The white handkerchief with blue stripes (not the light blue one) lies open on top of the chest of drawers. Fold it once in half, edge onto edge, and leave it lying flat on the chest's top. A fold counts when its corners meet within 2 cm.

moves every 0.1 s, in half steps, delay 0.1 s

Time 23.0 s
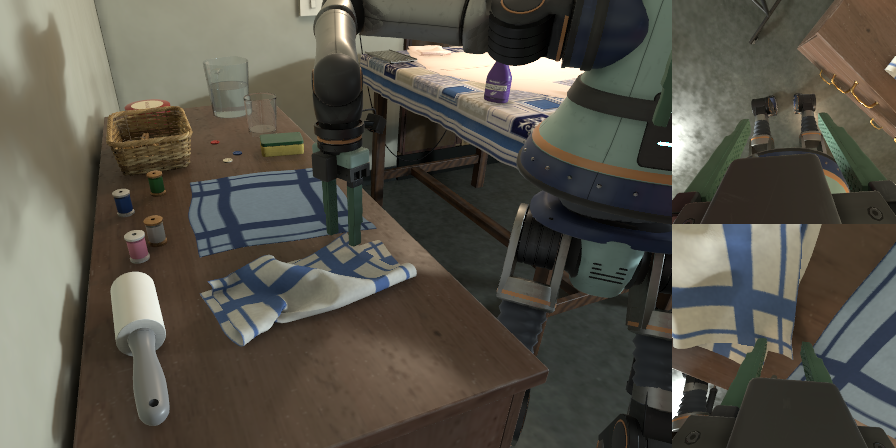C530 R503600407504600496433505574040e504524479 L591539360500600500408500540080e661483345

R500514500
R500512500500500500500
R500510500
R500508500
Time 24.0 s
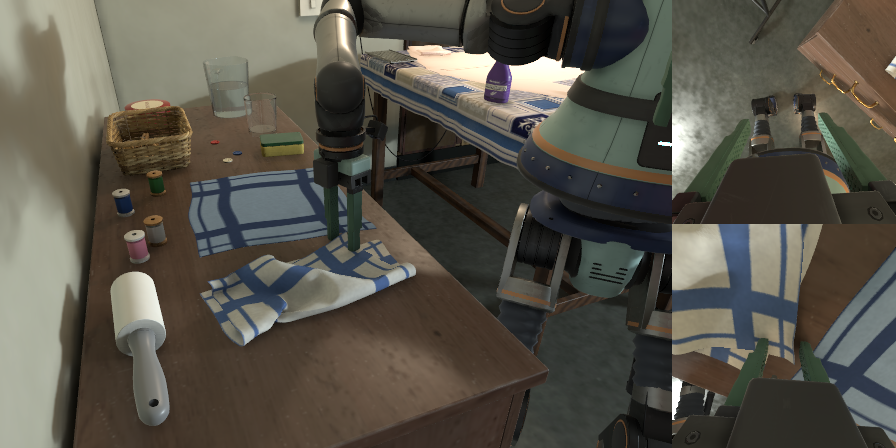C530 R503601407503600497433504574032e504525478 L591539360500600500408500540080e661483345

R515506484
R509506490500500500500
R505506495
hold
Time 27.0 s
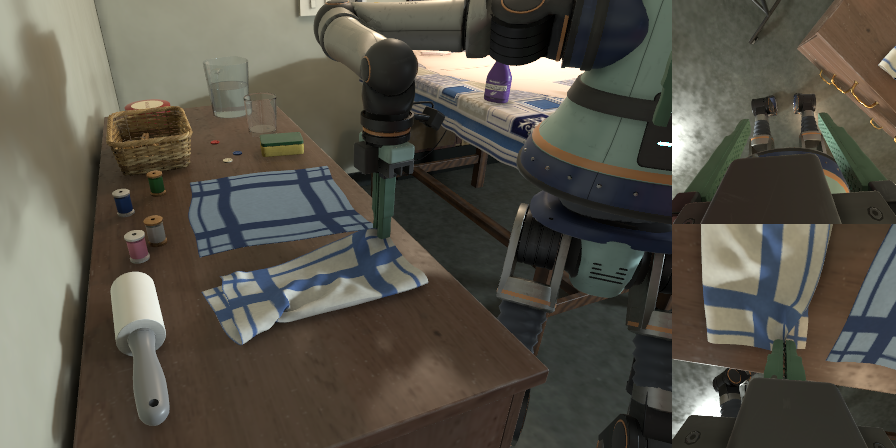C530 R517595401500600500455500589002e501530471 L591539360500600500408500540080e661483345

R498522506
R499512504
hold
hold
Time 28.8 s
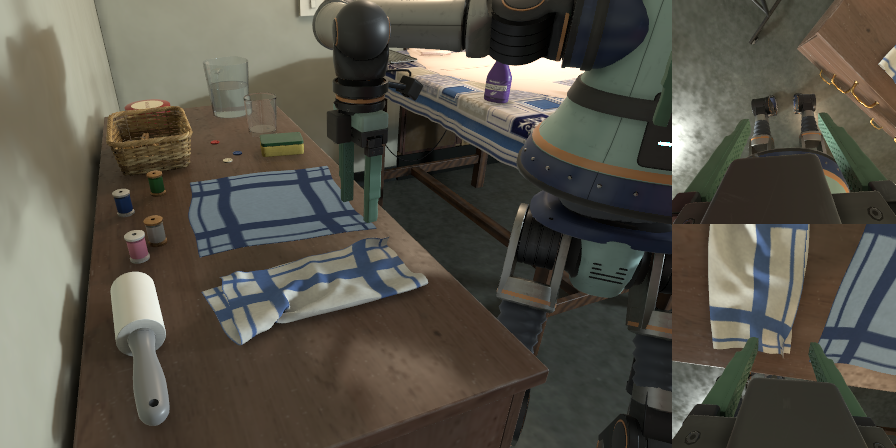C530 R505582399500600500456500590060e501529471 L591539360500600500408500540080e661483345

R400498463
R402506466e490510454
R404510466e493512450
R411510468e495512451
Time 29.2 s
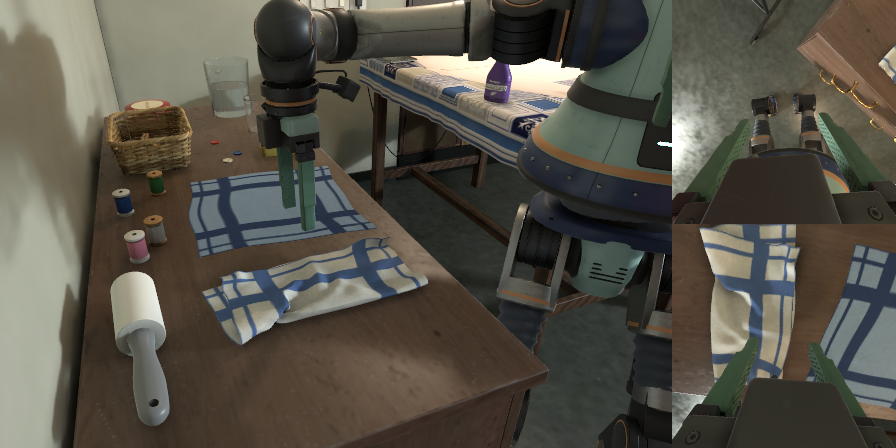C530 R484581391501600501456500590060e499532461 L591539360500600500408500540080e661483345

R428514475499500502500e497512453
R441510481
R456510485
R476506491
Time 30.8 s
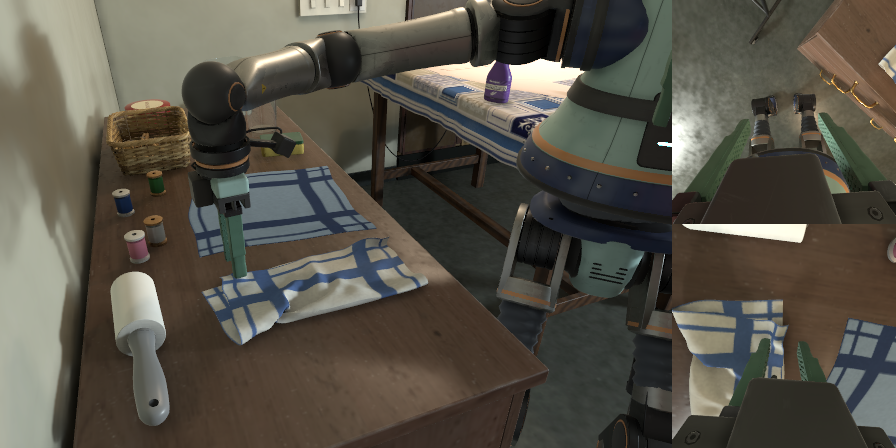C530 R465596384498600504456496590032e499539445 L591539360500600500408500540080e661483345

hold
R501506498
R504514495
R504522495
R501522496
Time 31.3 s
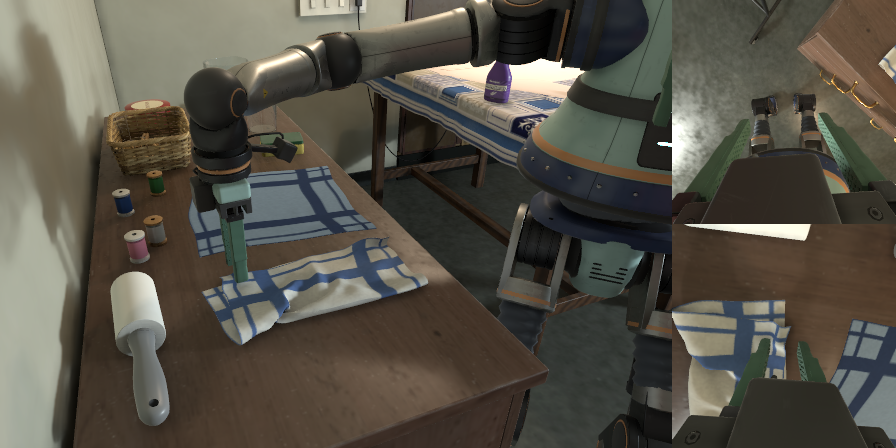C530 R465599383498600504456496590032e499540444 L591539360500600500408500540080e661483345

R501518498
R501510498
R500506500
R500506500
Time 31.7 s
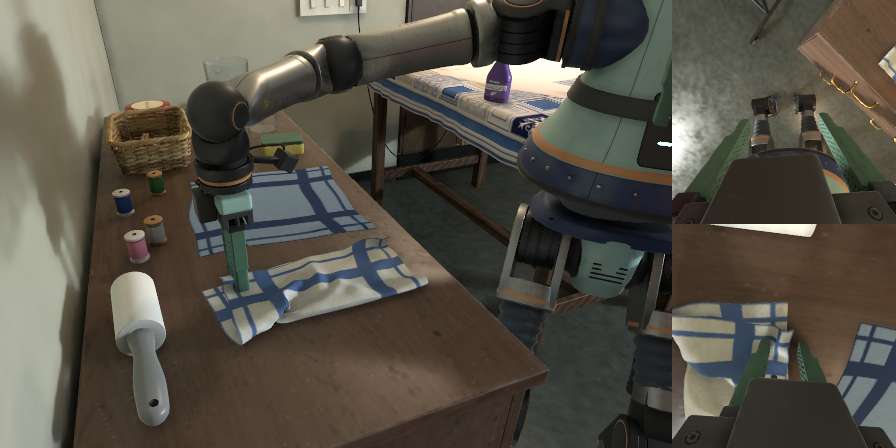C530 R465601383498600503456496590032e499540444 L591539360500600500408500540080e661483345

R500506500502500499500
hold
hold
hold
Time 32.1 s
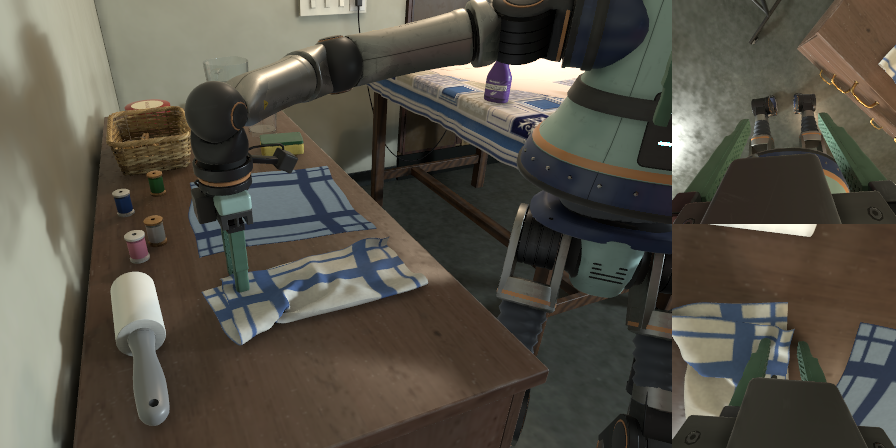C530 R465601383498600504456496590032e499541444 L591539360500600500408500540080e661483345

R505504491500500500469
R509504484
R509504484
R505502489
hold
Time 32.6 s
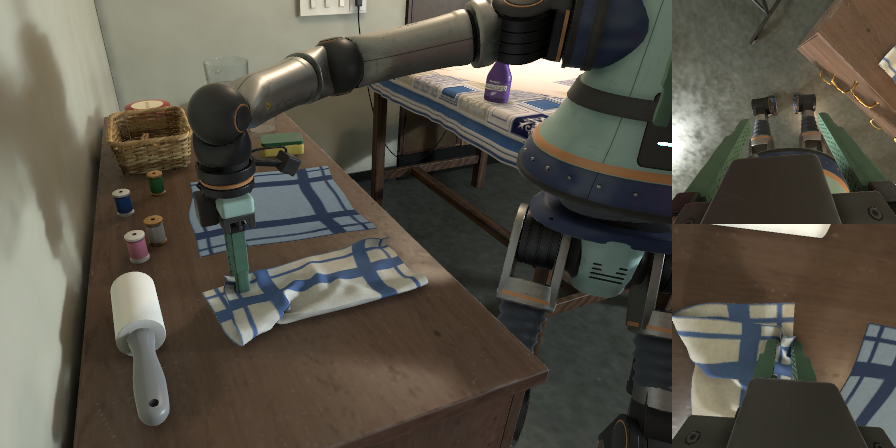C530 R467601380498600504456496590013e499541442 L591540360500600500408500540080e661483345

R500498500
R502488499
R504474495500498500500
R509458492498496499500
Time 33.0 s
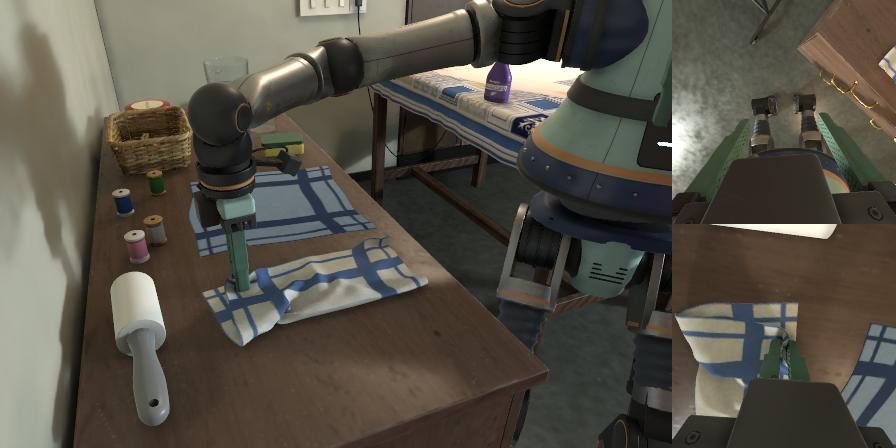C530 R467600379498600504456496590008e499541441 L591539360500600500408500540080e661483345

R514446487496494499500
R518446480496494499500
R522452475497494497500
R523464471499494498500
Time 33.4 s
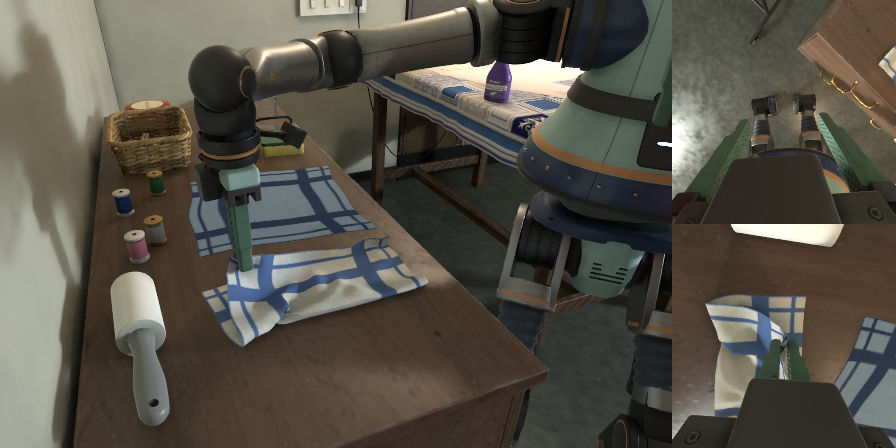C530 R470590377499600502453498588008e499538441 L591539360500600500408500540080e661483345

R518476474498496499500
R509488484
hold
hold
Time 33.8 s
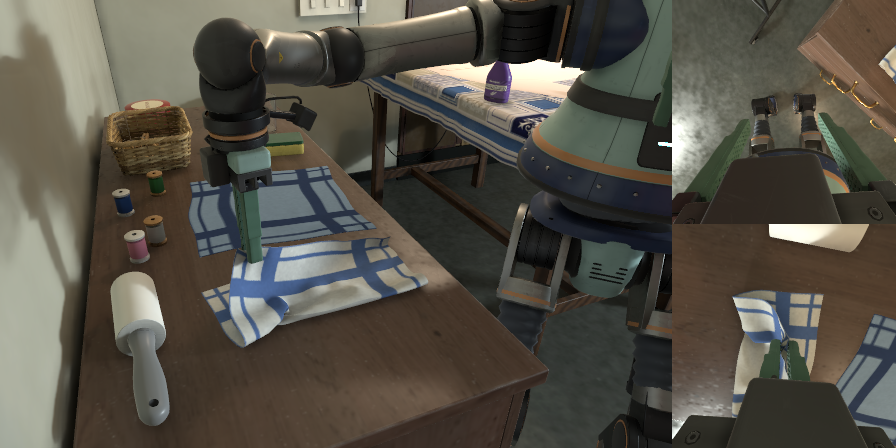C530 R473584372499600500450499587008e499536437 L591539360500600500408500540080e661483345

hold
hold
R487508502500498500500
R474518505
R464530509500496500500
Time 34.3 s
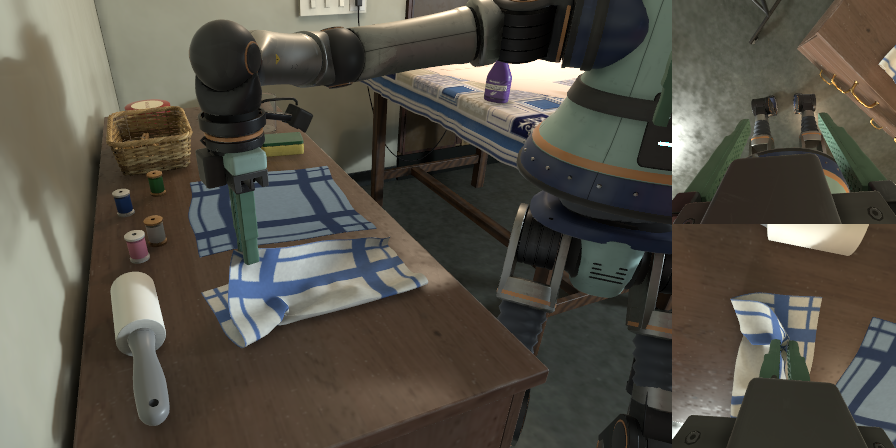C530 R471585372500600500449500586008e499537437 L591539360500600500408500540080e661483345

R461538512500494500500
R465540513498492499500
R471542513498492499500
R478538510
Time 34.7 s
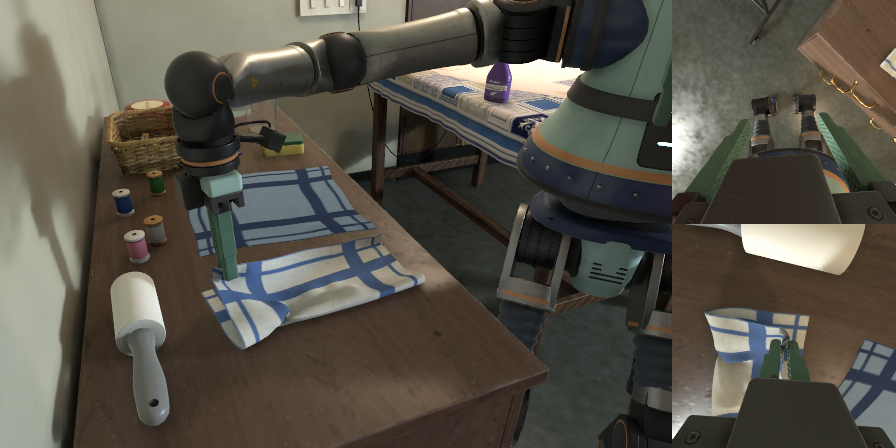C530 R464593374500600500445500584008e500538436 L591539360500600500408500540080e661483345

R488532507
R493524504
R497516503500498500500
hold
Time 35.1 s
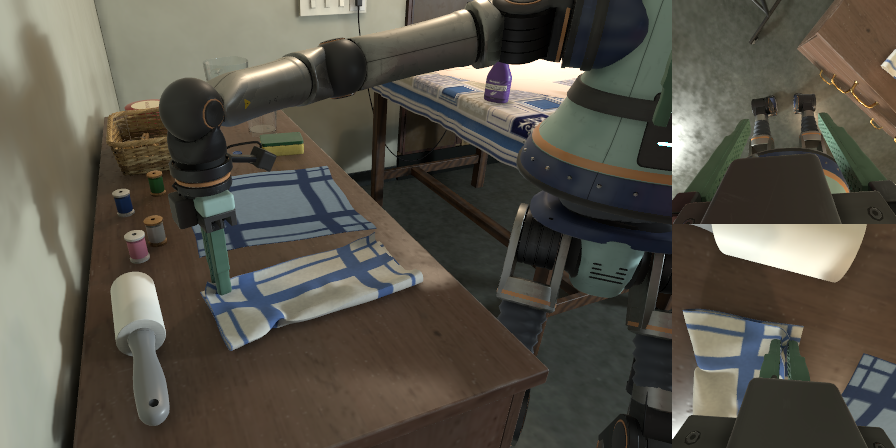C530 R461600376500600500444500583008e500540436 L591539360500600500408500540080e661483345

R500502500
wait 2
R504500501
R508500502
R509500505
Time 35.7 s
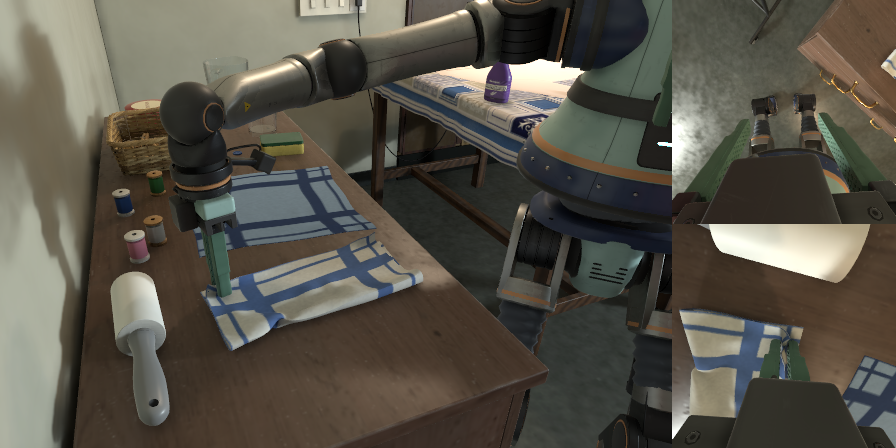C530 R461600376500600500443500582008e500541436 L591539360500600500408500540080e661483345

R507500504
R504500501
hold
hold
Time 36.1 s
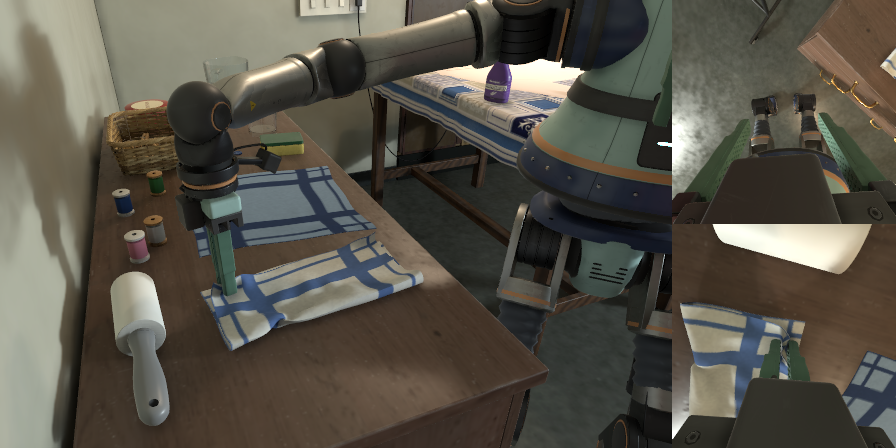C530 R463600377500600500443501582008e500541438 L591539360500600500408500540080e661483345

R500498500500500500540
R499496502500500500540
R499492504500500500540
R498486506500500500540
R499472504500500500539
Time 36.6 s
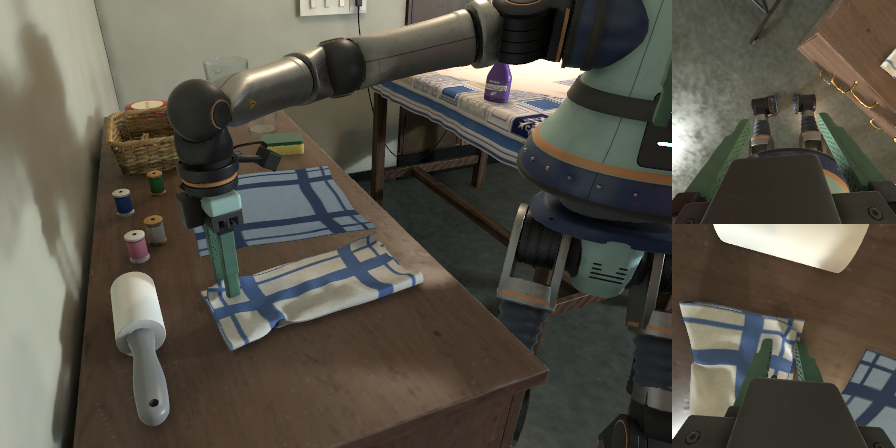C530 R463599377501600500443500582031e500540438 L591539360500600500408500540080e661483345

R503456505500502500500
R512440510502504501500
R523428515502506501500
R539426524500508500500
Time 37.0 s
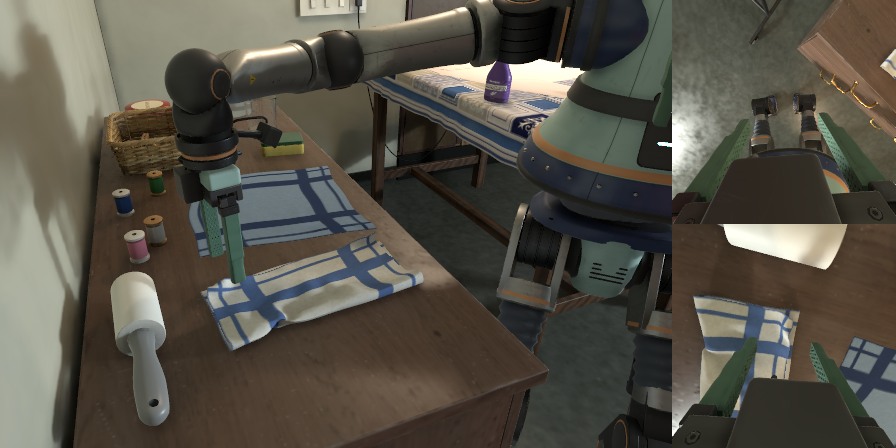C530 R464590378500600500445500583067e499537440 L591539360500600500408500540080e661483345

R551430533500508500500
R561444540500508500500
R571454543501510498500
R576466547501508498500
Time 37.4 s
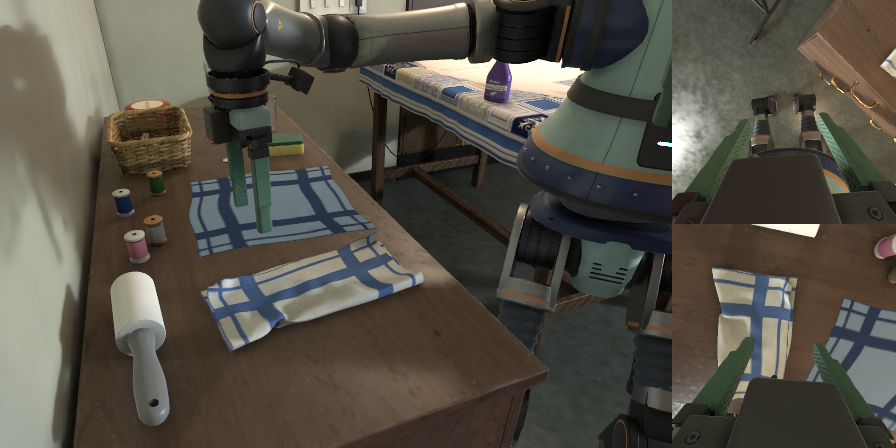C530 R474575385499600500450500586070e498533450 L591539360500600500408500540080e661483345

R577474549502506499500
R579480550502506499500
R579486550501506498500
R572492546
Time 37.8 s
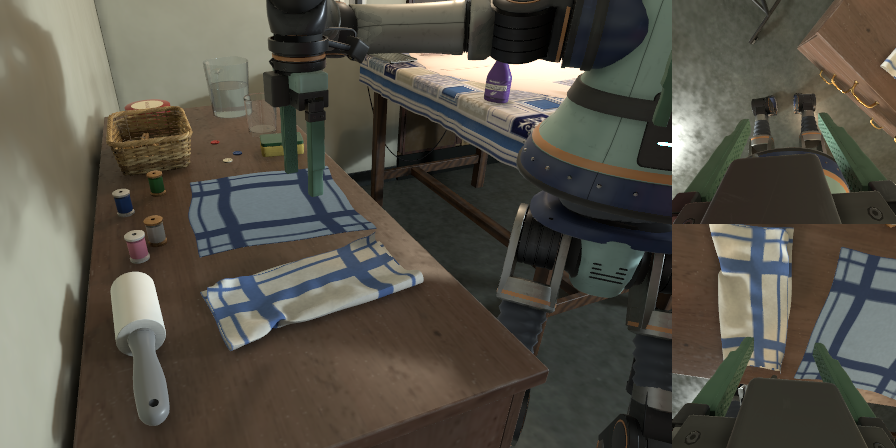C530 R491569395499600500455499589070e499530463 L591539360500600500408500540080e661483345

R562496538
R548500528
R536500521
R520500512
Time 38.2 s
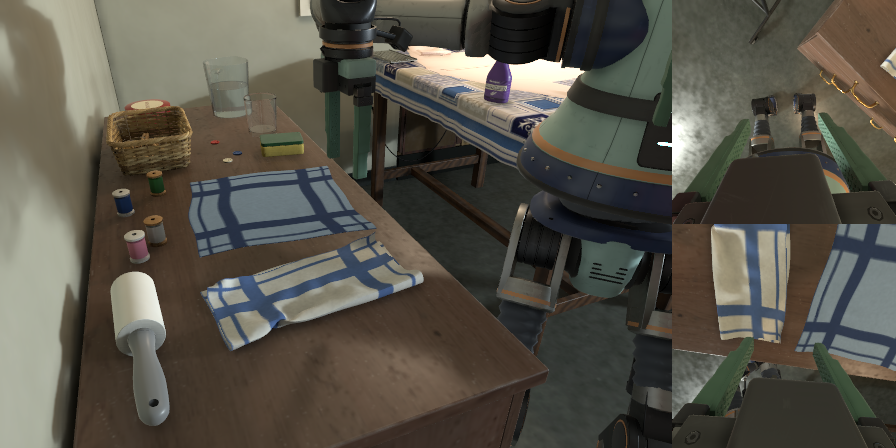C530 R504568404499600500456499590070e502526473 L591539360500600500408500540080e661483345

hold
hold
hold
R506514500500500500460
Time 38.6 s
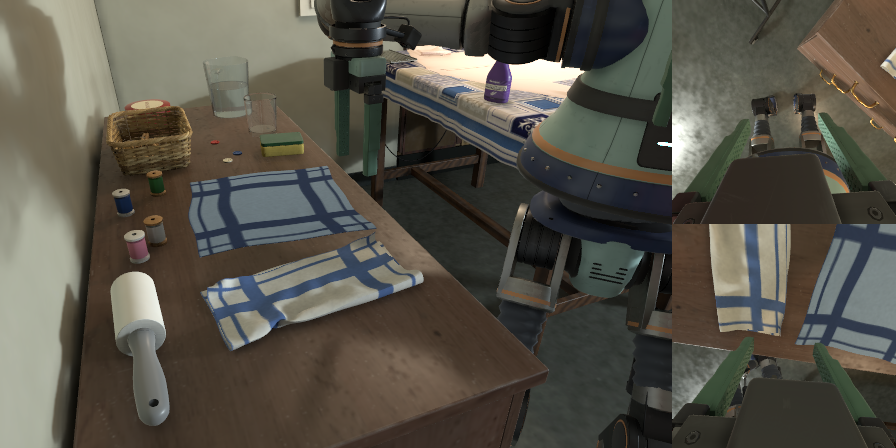C530 R506568406500600500456500590070e502525475 L591539360500600500408500540080e661483345

R513530499500500500460
R518546501500500500460
R520558502500500500460
R522566502500500500460
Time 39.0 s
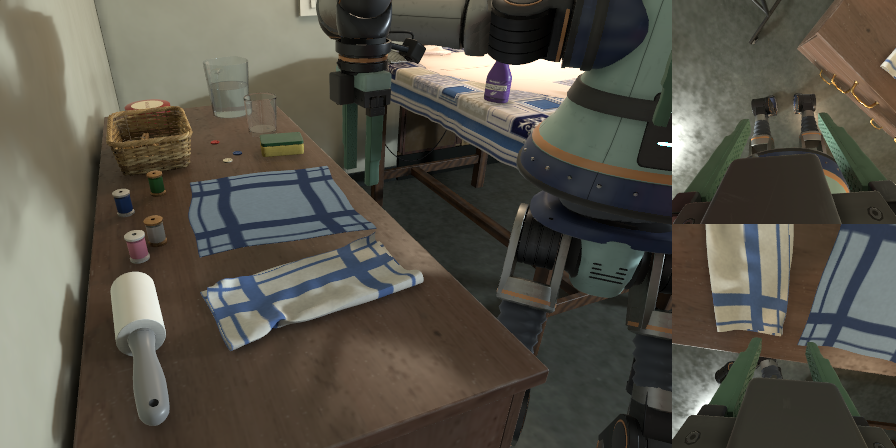C530 R509573406500600500456500590048e503525476 L591539360500600500408500540080e661483345

R518568501500500500461
R514560502
R510552503
R504542501
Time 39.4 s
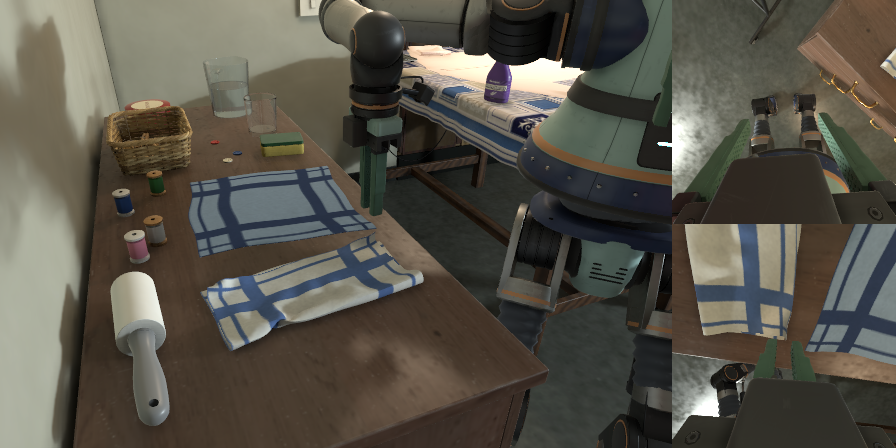C530 R513588406500600501456500590012e503525477 L591539360500600500408500540080e661483345

R502532499
R499526502
R496520505
R496518507
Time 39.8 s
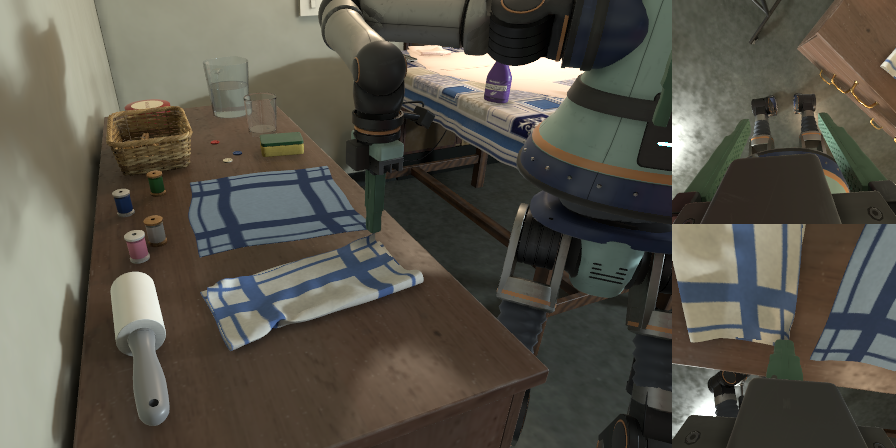C530 R514595406500600500456500590000e503526476 L591539360500600500408500540080e661483345

R496518507
R496516507
R498514508
R498512506
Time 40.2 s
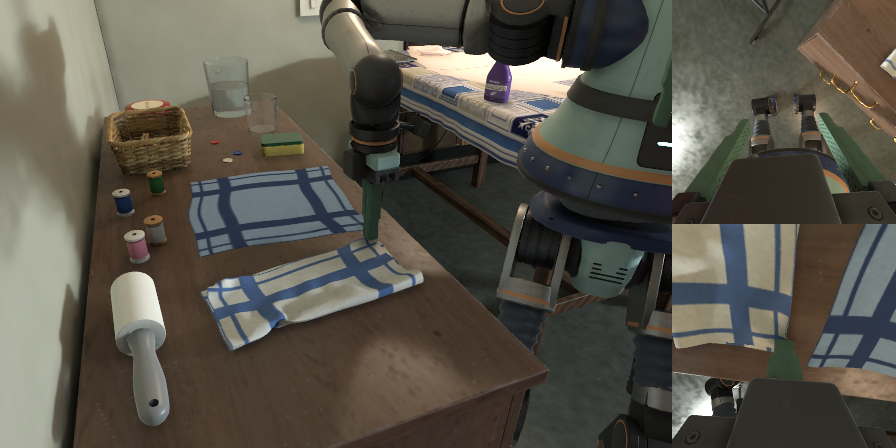C530 R513599408500600500456500590000e503525477 L591539360500600500408500540080e661483345

R498508501
R498504499
hold
hold
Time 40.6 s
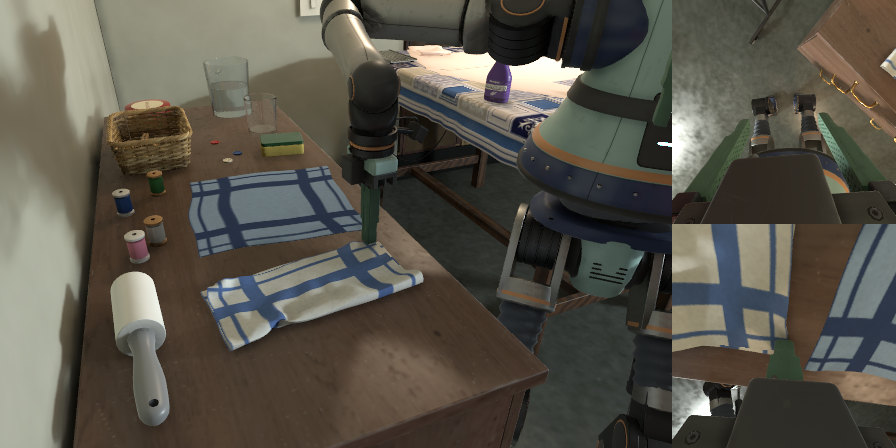C530 R513601409500600500456500590000e504525478 L591539360500600500408500540080e661483345

R498482499
R492462498
R477446491
R458440486
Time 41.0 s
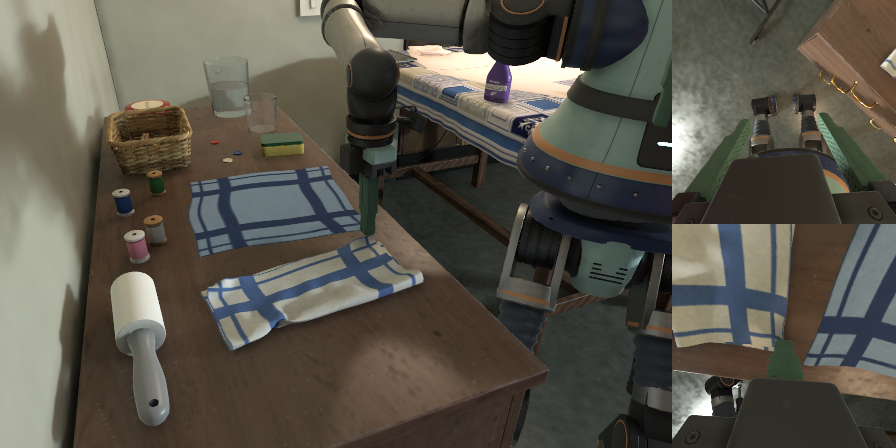C530 R511596408500600500456500590000e504525478 L591539360500600500408500540080e661483345

R438444478
R421454471
R409462468
R407472467
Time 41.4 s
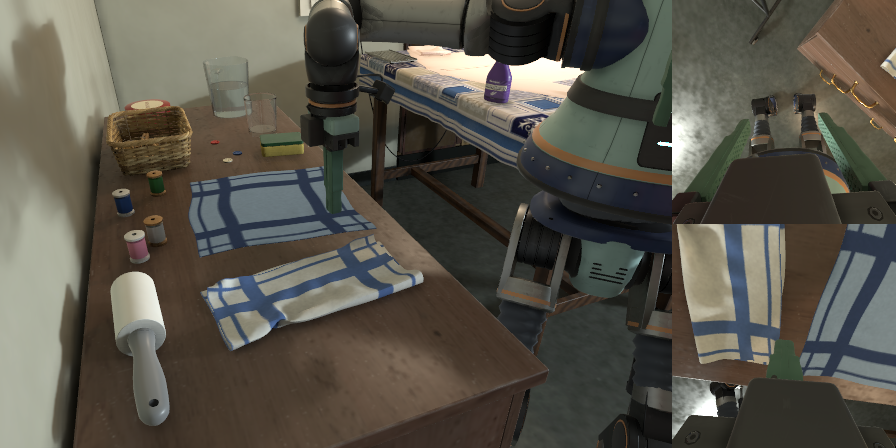C530 R496584403500600500456500590000e502526475 L591539360500600500408500540080e661483345

R404482466
R402488464e484514439
R400492463499500502500e490516435
R400492465e491512429
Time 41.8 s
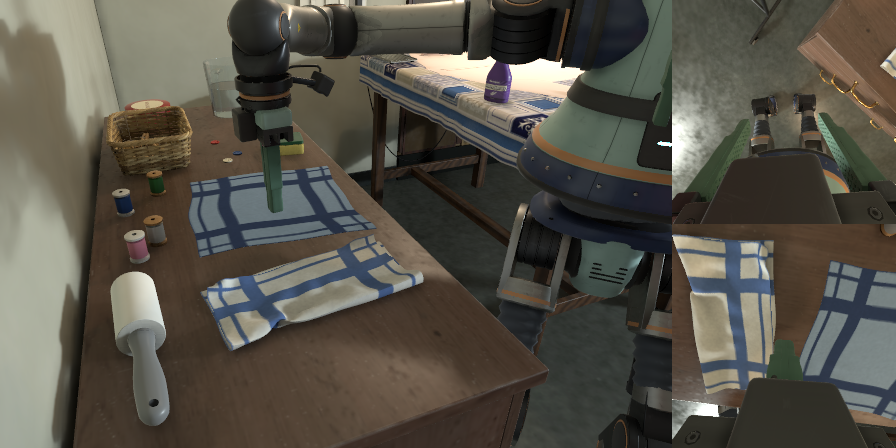C530 R475580395501600500456500590000e499531463 L591539360500600500408500540080e661483345

R415500471e495510430
R427500473499500502500
R443502480
R456500485
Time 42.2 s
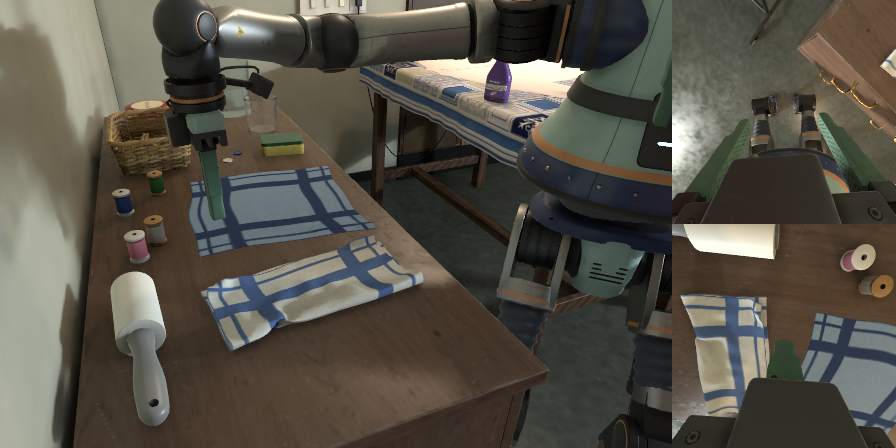C530 R458579389501600500456500590000e498533447 L591539360500600500408500540080e661483345

R474500490
hold
hold
hold
